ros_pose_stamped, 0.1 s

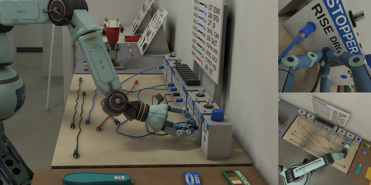R 663 -389 832, 95 -3 -31, 13 -86 50, 8, tips 0 -13 145, 11 6 145, -9 6 144. Base. Camera 401 -1763 1344, 7 96 -28, 100 -6 2
pose: {position: {x: 0.6626, y: -0.3891, z: 0.8315}, orientation: {x: 0.782, y: 0.205, z: 0.563, w: 0.170}}
gripper: {position: 0.0079}
thumb: {thumb_x: 0.0000, thumb_y: -0.0130, thumb_z: 0.1454}
index: {index_x: 0.0107, index_y: 0.0055, index_z: 0.1452}
middle: {middle_x: -0.0087, middle_y: 0.0064, middle_z: 0.1443}
base: {forward: 0.0000, left: 0.0000, turn_left: 0.000}

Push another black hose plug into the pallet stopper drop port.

pose: {position: {x: 0.6692, y: -0.3883, z: 0.8321}, orientation: {x: 0.783, y: 0.205, z: 0.562, w: 0.170}}
gripper: {position: 0.0098}
thumb: {thumb_x: 0.0000, thumb_y: 0.0067, thumb_z: 0.1344}
index: {index_x: -0.0142, index_y: -0.0084, index_z: 0.1273}
middle: {middle_x: 0.0139, middle_y: -0.0075, middle_z: 0.1275}
base: {forward: -0.0001, left: 0.0000, turn_left: 0.000}
